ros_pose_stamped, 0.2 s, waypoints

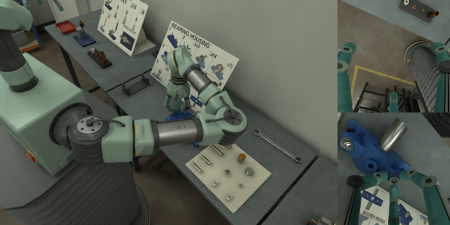R 437 -195 97, 0 0 -100, 3 100 0, 26, tips 0 -21 146, 18 11 147, -18 11 146. L 379 555 324, 0 0 -100, 65 -76 0, 142, tips 0 82 147, 71 -41 147, -71 -41 147. Base. Camera -93 -565 792, 52 41 -75, 62 -78 0
right_pose: {position: {x: 0.4374, y: -0.1952, z: 0.0968}, orientation: {x: 0.015, y: 1.000, z: -0.002, w: 0.001}}
right_gripper: {position: 0.0255}
right_thumb: {thumb_x: 0.0000, thumb_y: -0.0209, thumb_z: 0.1460}
right_index: {index_x: 0.0179, index_y: 0.0107, index_z: 0.1468}
right_middle: {middle_x: -0.0177, middle_y: 0.0106, middle_z: 0.1462}
left_pose: {position: {x: 0.3787, y: 0.5552, z: 0.3241}, orientation: {x: 0.938, y: 0.346, z: -0.001, w: 0.001}}
left_gripper: {position: 0.1421}
left_thumb: {thumb_x: 0.0000, thumb_y: 0.0820, thumb_z: 0.1466}
left_index: {index_x: 0.0711, index_y: -0.0410, index_z: 0.1465}
left_middle: {middle_x: -0.0711, middle_y: -0.0410, middle_z: 0.1465}
base: {forward: 0.0000, left: 0.0000, turn_left: 0.000}

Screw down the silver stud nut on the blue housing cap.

right_pose: {position: {x: 0.4369, y: -0.1955, z: 0.0967}, orientation: {x: -0.294, y: 0.956, z: -0.002, w: 0.001}}
right_gripper: {position: 0.0266}
right_thumb: {thumb_x: 0.0000, thumb_y: -0.0217, thumb_z: 0.1468}
right_index: {index_x: 0.0186, index_y: 0.0107, index_z: 0.1468}
right_middle: {middle_x: -0.0176, middle_y: 0.0102, middle_z: 0.1462}
left_pose: {position: {x: 0.3787, y: 0.5549, z: 0.3242}, orientation: {x: 0.938, y: 0.346, z: -0.001, w: 0.001}}
base: {forward: -0.0001, left: 0.0000, turn_left: 0.000}
